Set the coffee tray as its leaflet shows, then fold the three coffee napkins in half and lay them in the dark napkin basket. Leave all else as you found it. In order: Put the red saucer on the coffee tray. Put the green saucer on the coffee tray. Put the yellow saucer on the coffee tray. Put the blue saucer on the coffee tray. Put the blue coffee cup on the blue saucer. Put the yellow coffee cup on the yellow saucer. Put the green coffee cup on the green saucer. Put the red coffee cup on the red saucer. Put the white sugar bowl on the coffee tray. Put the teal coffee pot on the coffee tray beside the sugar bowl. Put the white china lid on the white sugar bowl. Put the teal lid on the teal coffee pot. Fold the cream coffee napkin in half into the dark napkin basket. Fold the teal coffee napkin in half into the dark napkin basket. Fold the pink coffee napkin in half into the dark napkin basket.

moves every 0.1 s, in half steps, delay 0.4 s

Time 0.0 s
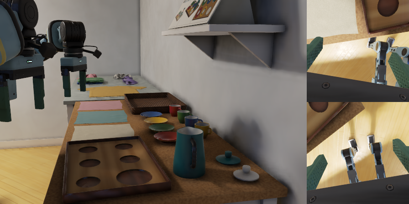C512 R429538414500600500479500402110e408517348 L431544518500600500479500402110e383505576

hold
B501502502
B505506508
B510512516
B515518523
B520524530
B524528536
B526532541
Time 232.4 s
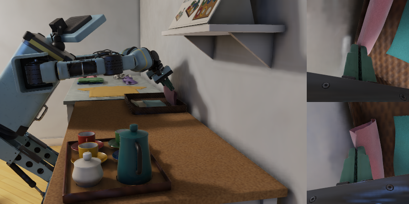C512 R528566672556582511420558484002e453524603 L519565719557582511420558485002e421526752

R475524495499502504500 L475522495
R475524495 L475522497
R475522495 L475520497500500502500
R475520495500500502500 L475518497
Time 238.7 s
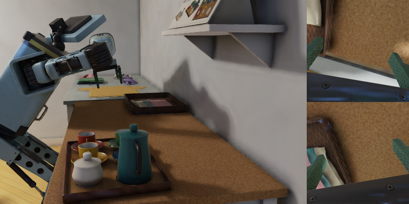C512 R445554637517599504403517481110e446512560 L433554701517598503403518482110e403513773

done
